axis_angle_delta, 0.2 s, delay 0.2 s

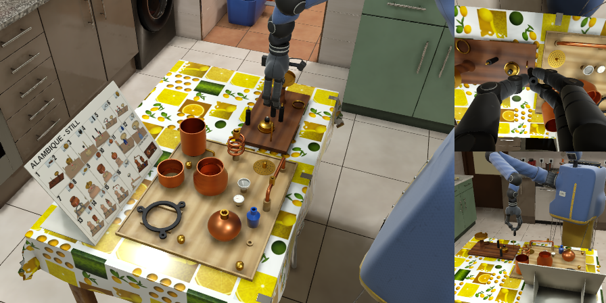R 692 -151 202, -1 1 -100, -41 91 1, 1, tips 0 -13 176, 15 13 178, -15 9 177. Base. Camera -27 792 1046, 52 -53 -67, -71 -71 0

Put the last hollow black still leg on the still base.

position: 0.8 -1.1 -2.5; rotation: -0.76 -0.62 -0.19 0.4; gripper: 0.0; thumb: 0.0 1.0 -0.4; index: 0.0 -1.0 -0.4; middle: 0.0 -0.5 -0.2
base: 0.0 0.0 0.0
